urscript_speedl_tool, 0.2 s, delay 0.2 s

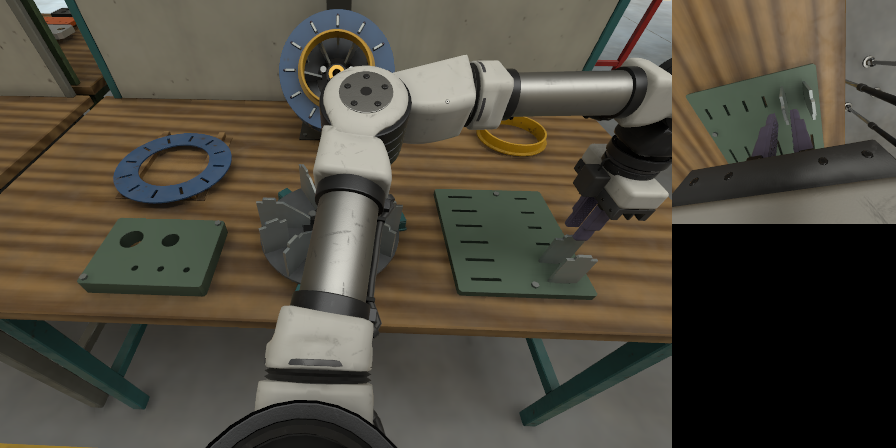R 390 394 358, 0 100 0, -4 0 -100, 19. Base. Camera 501, 0 73 68, 100 0 0

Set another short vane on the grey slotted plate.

speedl(in_tool([0.000, 0.004, 0.108, 0.00, 0.00, 0.00]), a=5)
rq_move(212)
set_base([0.000, 0.000, 0.00])
